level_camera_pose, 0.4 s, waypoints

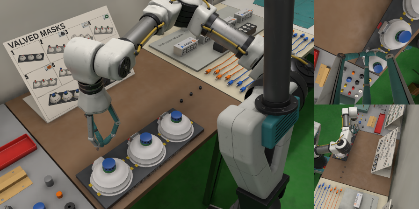R -159 630 539, 0 100 0, 71 0 -71, 0, tips 0 -7 199, 5 3 200, -4 3 200. Base. Camera 719, 0 67 74, 100 0 0
R460657385500600500571500429000t500500500i500500500m500500500 B500500500

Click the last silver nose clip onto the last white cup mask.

R458662376499600500571500429000t500507498i491495496m510494496
